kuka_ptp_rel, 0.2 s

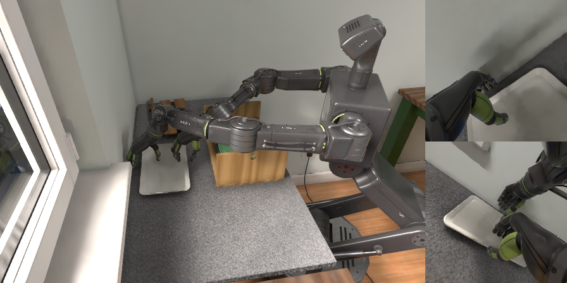R joints 90 -12 -96 59 53 -53 63, 582 216 51, 16 13 -98, 90 40 20, 33, tips 15 23 125, 21 71 125, 4 70 125, -13 71 122, -27 73 109. L joints 94 19 -101 37 77 -63 47, 721 263 49, -7 -4 -100, -91 -41 8, 70, tips 15 -4 124, 21 -89 126, 4 -89 125, -13 -90 121, -28 -91 108. Torso joints 268. Base. Camera 228 1019 763, 23 -77 -59, -96 -28 -1

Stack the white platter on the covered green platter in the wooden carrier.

R: PTP_REL {A1 -2.19, A2 0.08, A3 0.90, A4 -0.20, A5 -2.44, A6 0.01, A7 -0.14}
R: GRIP(32.9)
L: PTP_REL {A1 -1.56, A2 0.27, A3 1.58, A4 0.44, A5 -2.03, A6 0.43, A7 0.66}
SET_torso({t1 -2.3})
